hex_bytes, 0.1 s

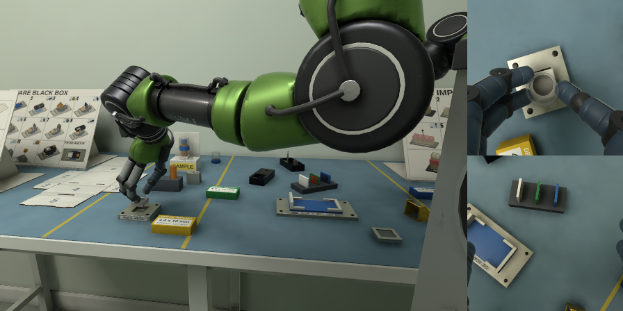R 286 115 611, -25 81 52, 83 -10 55, 126, tips 0 -75 146, 12 74 147, -12 74 147. L -204 224 556, -34 92 20, 50 0 87, 19, tips 0 18 145, 12 -18 147, -12 -18 146. Camera 279, 0 25 97, 100 0 0

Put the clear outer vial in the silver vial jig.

8008008008008008000008008008008008008008008008007FF80480A8077FF7F4F87800800800800800800800800800
